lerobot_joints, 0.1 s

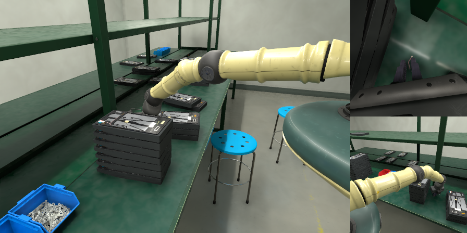R joints -27 92 -12 35 33 49 102, 667 324 764, 2 26 -97, 100 -9 0, 14. Torso joints 779. Camera -135 579 1286, 81 -41 -42, -45 -89 0
{"j1.pos": -27.2, "j2.pos": 92.2, "j3.pos": -11.8, "j4.pos": 35.5, "j5.pos": 33.1, "j6.pos": 48.5, "j7.pos": 102.3, "grip.pos": 13, "t1.pos": 779.1}

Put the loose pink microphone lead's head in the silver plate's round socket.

{"j1.pos": -27.2, "j2.pos": 92.5, "j3.pos": -11.8, "j4.pos": 35.0, "j5.pos": 33.1, "j6.pos": 48.7, "j7.pos": 102.5, "grip.pos": 13, "t1.pos": 779.0}
